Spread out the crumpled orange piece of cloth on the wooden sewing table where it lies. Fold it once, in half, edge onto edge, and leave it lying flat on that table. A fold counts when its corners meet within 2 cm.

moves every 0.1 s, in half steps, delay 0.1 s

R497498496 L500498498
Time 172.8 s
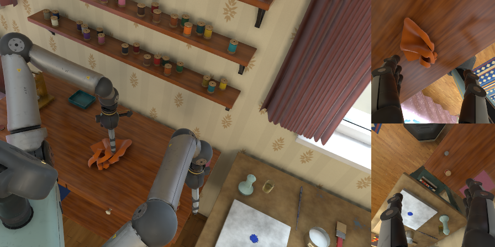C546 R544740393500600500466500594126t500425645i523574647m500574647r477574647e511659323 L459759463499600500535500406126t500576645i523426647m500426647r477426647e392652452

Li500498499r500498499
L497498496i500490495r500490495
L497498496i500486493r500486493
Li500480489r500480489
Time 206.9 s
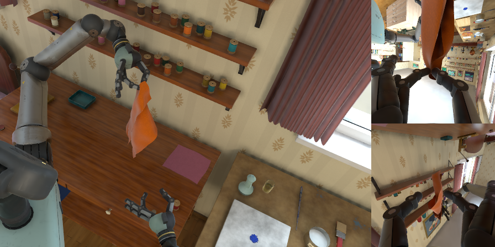C546 R514754394466497594406500466044t500468645i523602629m500530647r477603629e538722257 L491667445550531419585501553000t500505644i523422645m500487645r477422645e392688472

hold
hold
hold
hold
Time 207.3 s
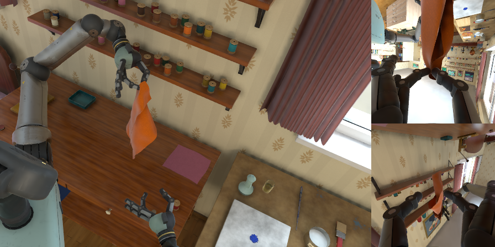C546 R514754394466497594406500466044t500468645i523602629m500530647r477603629e538722257 L491667445550531419585501553000t500505644i523422645m500487645r477422645e392688472

hold
hold
hold
hold
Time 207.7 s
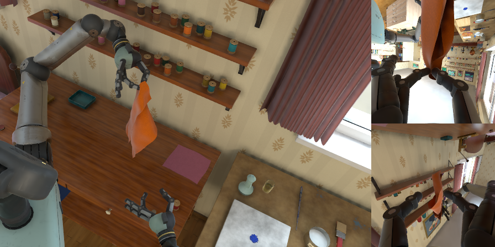C546 R514754394466497594406500466044t500468645i523602629m500530647r477603629e538722257 L491667445550531419585501553000t500505644i523422645m500487645r477422645e392688472

hold
hold
hold
hold
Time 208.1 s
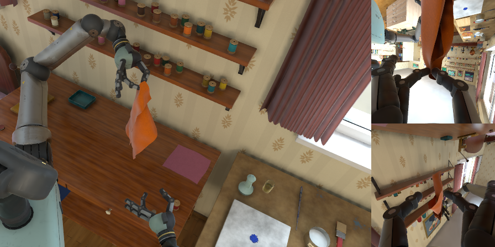C546 R514754394466497594406500466044t500468645i523602629m500530647r477603629e538722257 L491667445550531419585501553000t500505644i523422645m500487645r477422645e392688472

hold
hold
hold
hold
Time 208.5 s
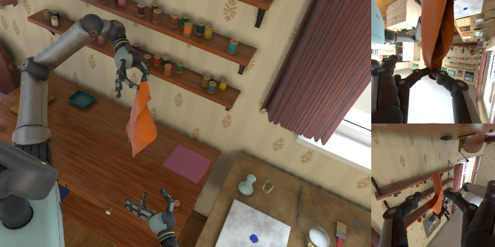C546 R514754394466497594406500466044t500468645i523602629m500530647r477603629e538722257 L491667445550531419585501553000t500505644i523422645m500487645r477422645e392688472

hold
hold
hold
hold
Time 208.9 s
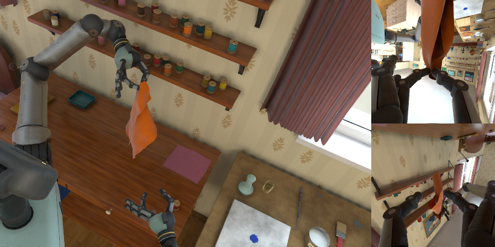C546 R514754394466497594406500466044t500468645i523602629m500530647r477603629e538722257 L491667445550531419585501553000t500505644i523422645m500487645r477422645e392688472

hold
hold
hold
hold
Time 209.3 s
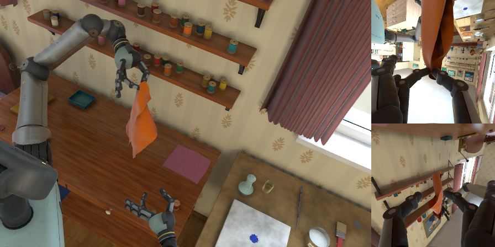C546 R514754394466497594406500466044t500468645i523602629m500530647r477603629e538722257 L491667445550531419585501553000t500505644i523422645m500487645r477422645e392688472

hold
hold
hold
hold
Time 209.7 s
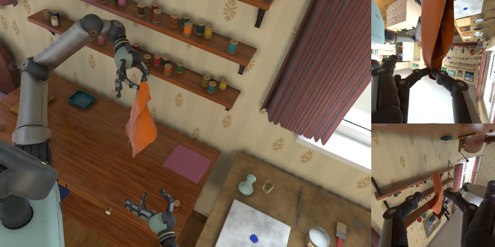C546 R514754394466497594406500466044t500468645i523602629m500530647r477603629e538722257 L491667445550531419585501553000t500505644i523422645m500487645r477422645e392688472

hold
hold
hold
hold
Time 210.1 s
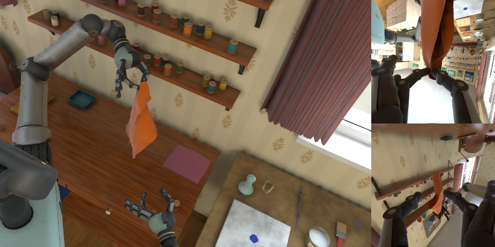C546 R514754394466497594406500466044t500468645i523602629m500530647r477603629e538722257 L491667445550531419585501553000t500505644i523422645m500487645r477422645e392688472

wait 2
R498498498
R489500508507500503500
R479504522515500505500
R468508536522500508500
R460510548528498511500
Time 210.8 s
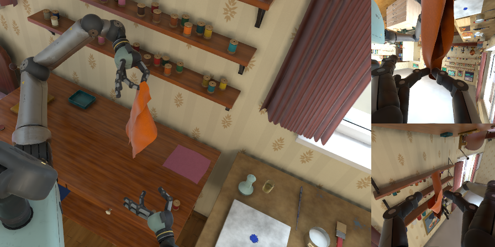C546 R512754397466491594406500466044t500468645i523602629m500530647r477603629e538726260 L491667445550531419585501553000t500505644i523422645m500487645r477422645e392688472

R456512552533498513500
R456510552533500513500e474590582
R456510552533500513500
R456508552530500511500
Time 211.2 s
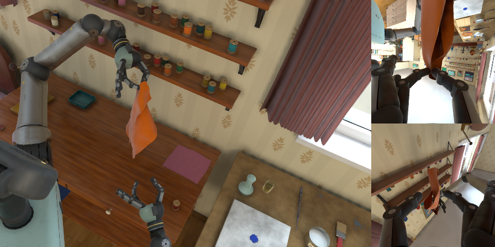C546 R503756409466467588407500464044t500468645i523602629m500530647r477603629e534745276 L491667445550531419585501553000t500505644i523422645m500487645r477422645e392688472

R462504549526500510500
R469498544520500509500
R476492539513502506500
R484488533511502504500
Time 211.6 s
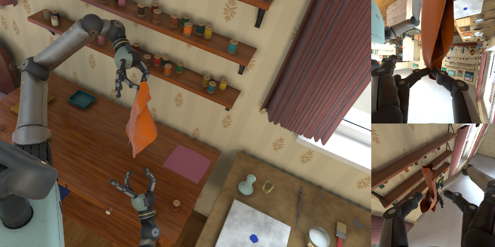C546 R495757420469448580407500463044t500468645i523602629m500530647r477603629e524761293 L490667445550531419585501553000t500505644i523422645m500487645r477422645e392688472

R487488531509500505500
R487488529507500503500
R485488529507500503500
R486488527507500503500
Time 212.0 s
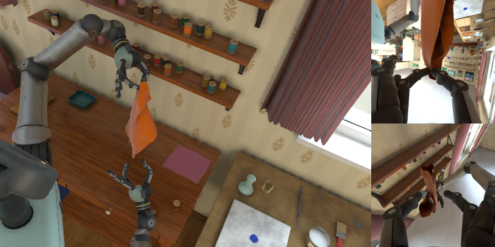C546 R492755428470442576407500464044t500468645i523602629m500530647r477603629e518766302 L491667445550531419585501553000t500505644i523422645m500487645r477422645e392688472

R490490522
R493492516502500502500
hold
hold
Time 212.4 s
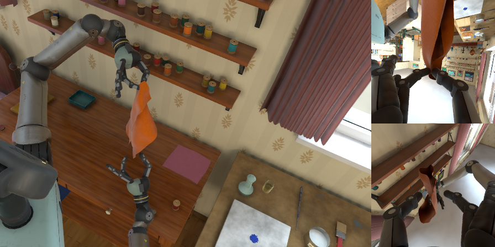C546 R489753433471439574407500464044t500468645i523602629m500530647r477603629e514768308 L490667445550531419585501553000t500505644i523422645m500487645r477422645e392688472

hold
R494498501t500501500m500499500
R493496505t500504500m500496500
Rt500505500m500495500
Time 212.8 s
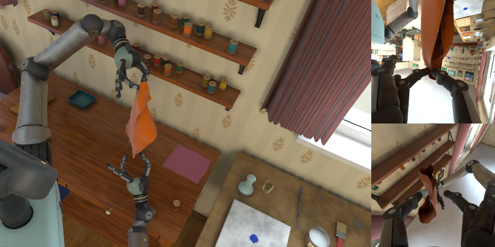C546 R489753434471439574407500464044t500468645i523602629m500530647r477603629e514768308 L491667445550531419585501553000t500505644i523422645m500487645r477422645e392688472

R498498498t500505500m500495500
Rt500505500m500495500
Rt500505500m500495500
Rt500505500m500495500
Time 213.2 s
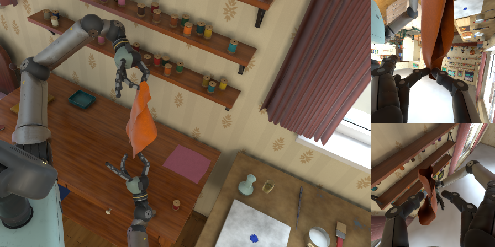C546 R488753434471439574407500464034t500473645i523602629m500525647r477603629e513768309 L491667445550531419585501553000t500505644i523422645m500487645r477422645e392688472

Rt500505500m500495500
Rt500505500m500495500
Rt500505500m500495500
Rt500505500m500495500
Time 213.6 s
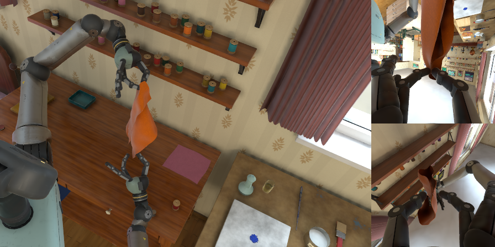C546 R488753434471439574407500464023t500478645i523602629m500519647r477603629e513768309 L491667445550531419585501553000t500505644i523422645m500487645r477422645e392688472

Rt500505500m500495500
Rt500505500m500495500
Rt500505500m500495500
Rt500505500m500495500
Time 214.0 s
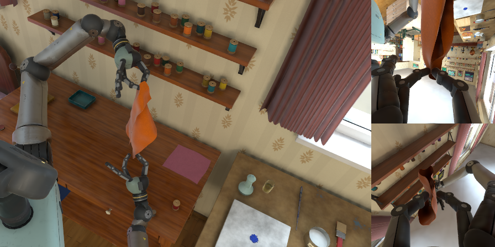C546 R488753434471439574407500464012t500483645i523602629m500514647r477603629e513768309 L491667445550531419585501553000t500505644i523422645m500487645r477422645e392688472

Rt500505500m500495500
Rt500505500m500495500
Rt500505500m500495500
Rt500505500m500495500
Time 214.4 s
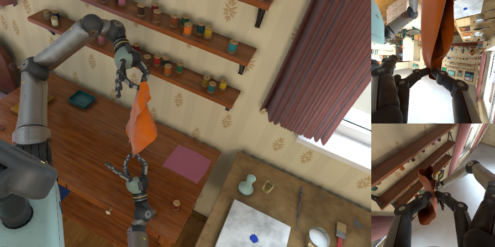C546 R489753434471439574407500464002t500489645i523602629m500508647r477603629e513768309 L491667445550531419585501553000t500505644i523422645m500487645r477422645e392688472

Rt500506500m500494500
Rt500507499m500493499
Rt500507499
Rt500506497m500491496r500499501
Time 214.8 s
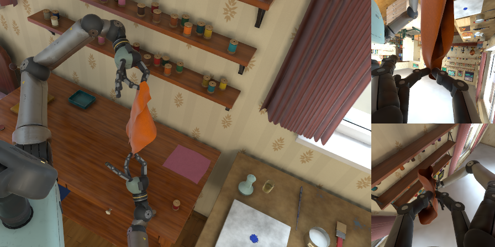C546 R489753434471439574407500464000t500491647i523602629m500506649r477603629e513768309 L491667445550531419585501553000t500505644i523422645m500487645r477422645e392688472

Rt500511495i500496504m500484493r500496503
Rt500514493i500494505m500478489r500494505
Rt500514493i500494505r500494505
Ri500494505r500494505
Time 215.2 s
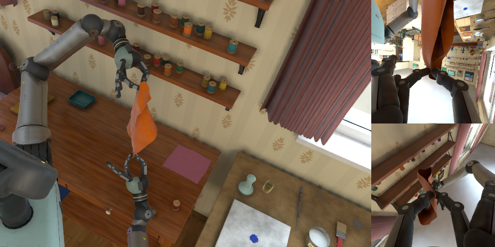C546 R488753434471439574407500464000t500492646i523599633m500504648r477599632e513768309 L491667445550531419585501553000t500505644i523422645m500487645r477422645e392688472

Ri500494505r500494505
Ri500493505r500493505
Rr500493504
Ri500496503r500493504
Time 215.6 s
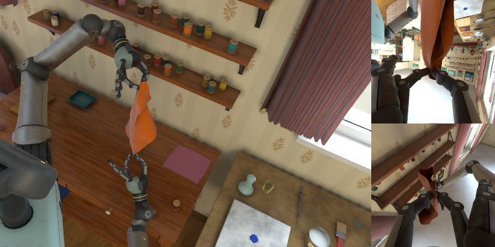C546 R488753434471439574407500464000t500493646i523591638m500505648r477592638e513768309 L491667445550531419585501553000t500505644i523422645m500487645r477422645e392688472

Ri500495503r500493504
Rr500493504
Ri500498501r500493504
Ri500498501r500493503
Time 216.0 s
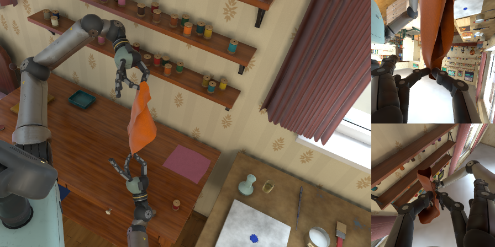C546 R488753434471439574407500464000t500493646i523586642m500505648r477583642e513768309 L491667445550531419585501553000t500505644i523422645m500487645r477422645e392688472

Ri500498501
hold
Ri500497501
hold
Ri500497501
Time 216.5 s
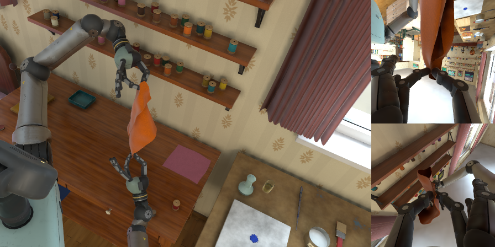C546 R488753434471439574407500464000t500493645i523584643m500505648r477578645e513768309 L491667445550531419585501553000t500505644i523422645m500487645r477422645e392688472

Ri500496502
Ri500496502
hold
hold
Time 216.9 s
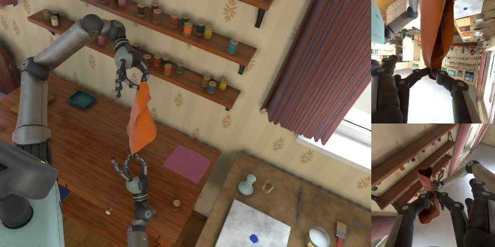C546 R488753434471439574407500464000t500493645i523579645m500505648r477577645e513768309 L491667445550531419585501553000t500505644i523422645m500487645r477422645e392688472

hold
hold
hold
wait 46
R501496494500500498500 L488502512
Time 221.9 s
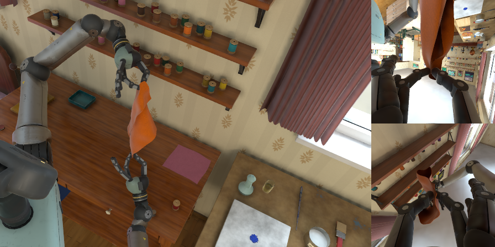C546 R488753434471439574407500464000t500493645i523578645m500505648r477577645e513768309 L491667445550531419585501553000t500505644i523422645m500487645r477422645e392688472

R500492490495500497500 L477506530
R502488486493500497500e530474487 L468506546502502500500
R501486484491498495500e532470484 L463508553
R503486483491498495500e531472478 L461510556
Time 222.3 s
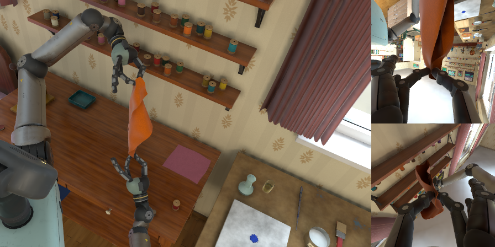C546 R489751433470442576407500463000t500493645i523578645m500505648r477577645e517765307 L485669454550531419585500552000t500505644i523422645m500487645r477422645e391683471

R501486482491498495500 L459512556502502500500e487410451
R501488482489498496500 L457518558e486426454
R503486483489498496500 L453528559502502502500e494448467
R503484483489498494500 L452536561502502502500e499470480
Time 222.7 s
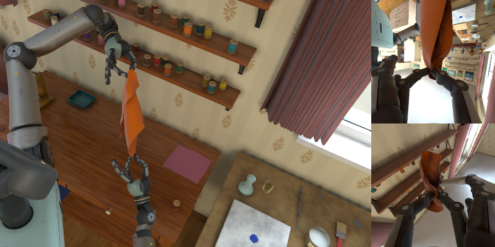C546 R490749429468449580407500462000t500493645i523578645m500505648r477577645e524758301 L477672467549531419585500552000t500505644i523422645m500487645r477422645e388667462

R503486481489498494500 L453544559502502502500e499490492
R503486481489498494500 L457550554502502502500e496508503
R503484481489498494500 L458554550502502502500e501512508
R503484481489498496500 L461558543502502502500
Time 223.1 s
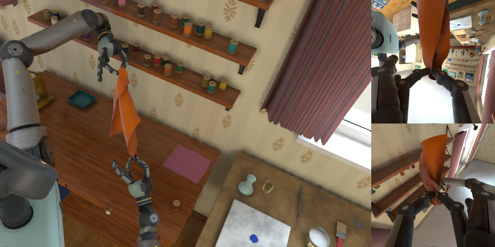C546 R491746426465458584408501461000t500493645i523578645m500505649r477577645e530751296 L467683481548532418586500551000t500505644i523422645m500487645r477422645e386664460

R504484479489498496500 L466564538
R504484479489498494500 L467570534502502500500
R503484481489498494500 L469572530
R501486482489498494500 L472574525502502502500
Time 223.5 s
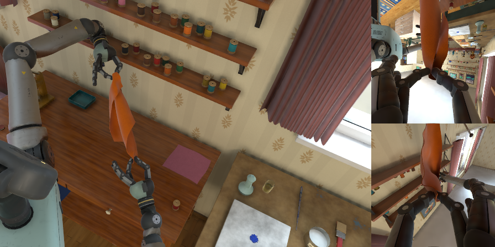C546 R492743422462467587408500460000t500494645i523578645m500506649r477577645e535742290 L460698490547532418587500550000t500505644i523422645m500487645r477422645e387667462

R501486482491498495500 L475578519
R503486481491498495500 L478580512502502502500
R503484481489498494500 L481580505e513522518
R505484481489498494500 L482584501500502500500
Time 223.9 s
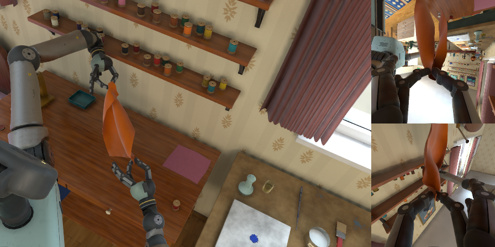C546 R492741419460476588409501459000t500493645i523578645m500506649r477577645e538735285 L455716494546534418588500548000t500505644i523422645m500487645r477422645e388672465

R503486483489498496500 L486582498
R502488486491500495500 L487576498502502502500
R500488488493498497500 L489558496
R502492489496498499500 L493536495
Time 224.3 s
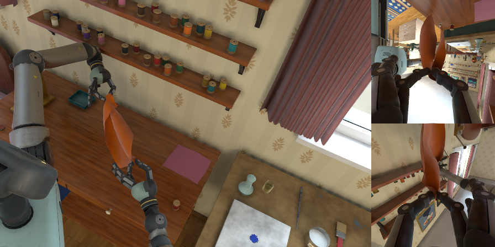C546 R493738416459484590409500459000t500494645i523578645m500506649r477577645e540727281 L452734495544534417588500547000t500505644i523422645m500487645r477422645e390678468

L495512497
L497500496
hold
hold
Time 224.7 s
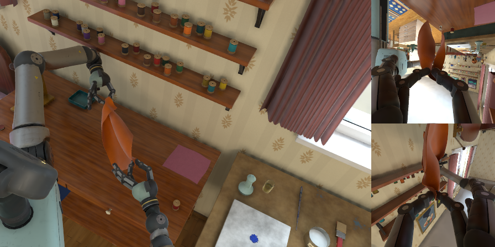C546 R494738415458485590409500458000t500494645i523578645m500506649r477577645e540725279 L452737494544534417588500547000t500505644i523422645m500487645r477422645e390680469

hold
hold
L498496498
hold
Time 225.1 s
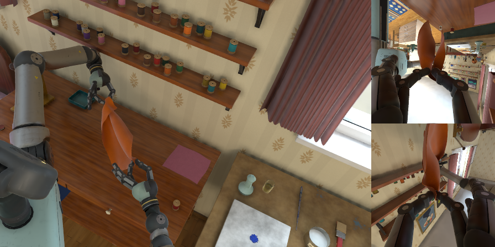C546 R494738416458485590409500458000t500494645i523578645m500506649r477577645e540725279 L452737495544534417588500547000t500505644i523422645m500487645r477422645e390680469

hold
hold
hold
hold
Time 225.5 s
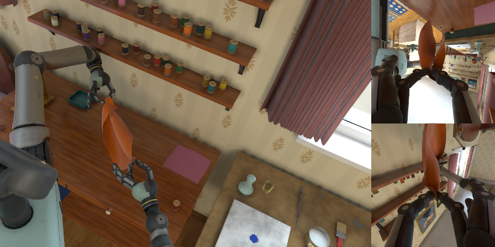C546 R494738416458485590409500458000t500494645i523578645m500506649r477577645e540725279 L452737495544534417588500547000t500505644i523422645m500487645r477422645e390680469

hold
hold
hold
hold
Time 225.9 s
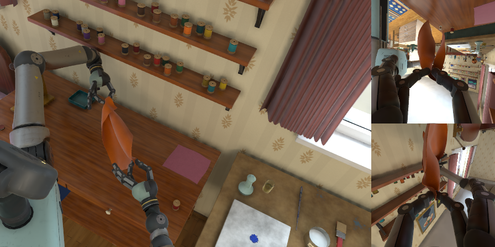C546 R494738416458485590409500458000t500494645i523578645m500506649r477577645e540725279 L452737495544534417588500547000t500505644i523422645m500487645r477422645e390680469

hold
hold
hold
hold
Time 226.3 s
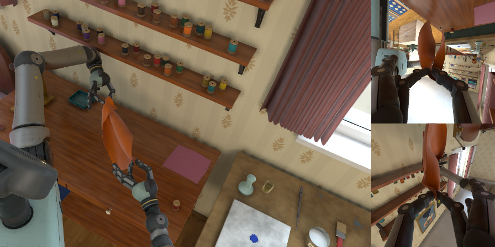C546 R494738416458485590409500458000t500494645i523578645m500506649r477577645e540725279 L452737495544534417588500547000t500505644i523422645m500487645r477422645e390680469

hold
hold
hold
hold
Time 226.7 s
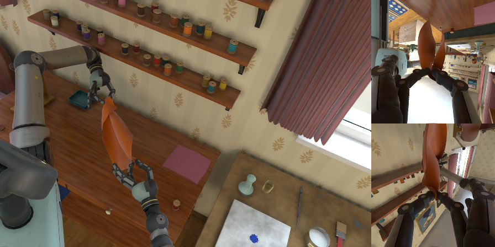C546 R494738416458485590409500458000t500494645i523578645m500506649r477577645e540725279 L452737495544534417588500547000t500505644i523422645m500487645r477422645e390680469

hold
hold
hold
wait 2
R486504498498500498500 L490502500509502503500
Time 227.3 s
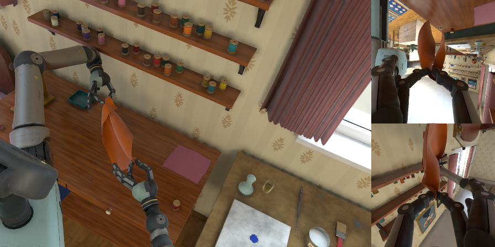C546 R494738416458485590409500458000t500494645i523578645m500506649r477577645e540725279 L452737495544534417588500547000t500505644i523422645m500487645r477422645e390680469

R469512499e501498516 L478510502516502507500
R452518502495500497500 L466516504524502512500
R442522504493500497500 L459522507531504515500
R436524503493500497500 L455524508533504516500
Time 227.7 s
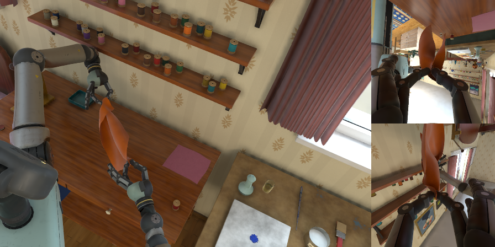C546 R488740416458488590409500458000t500494645i523578645m500506649r477577645e540725282 L447740496541545421589500546000t500505644i523422645m500487645r477422645e391674467

R438524503493500497500 L457526508533504516500
R442522504493500497500 L463526509535504516500
R450522507495500497500 L469526508535504516500
R463518507495500497500 L481526507535504516500
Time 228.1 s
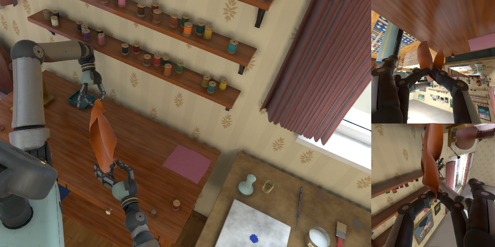C546 R474746418458494591409500458000t500494645i523578645m500506649r477578645e539729289 L438747499532568434590499543000t500505644i523422645m500487645r477422645e395663461

R477514508495500497500e497496527 L495526509535504516500
R494510509495500497500 L510526508535506514500
R504506511496500499500 L519528507535506514500
R512504512498500498500 L526528508537506514500
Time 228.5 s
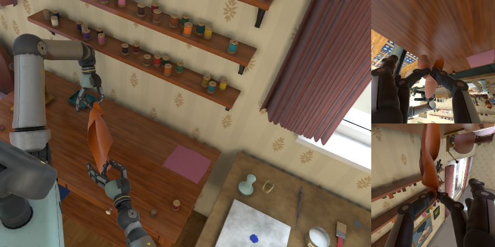C546 R469750421458498591409501458000t500494645i523578645m500506649r477578645e539729294 L436754501521586454592498540000t500505644i523422645m500487645r477422645e401653456

R516504511498500498500 L530528507537506512500e532478484
R516504511498500498500 L534528506535506512500e521488490
R517504513498500498500 L532528507535506512500e515496495
R517504513498500498500 L532528509535508512500e511500502
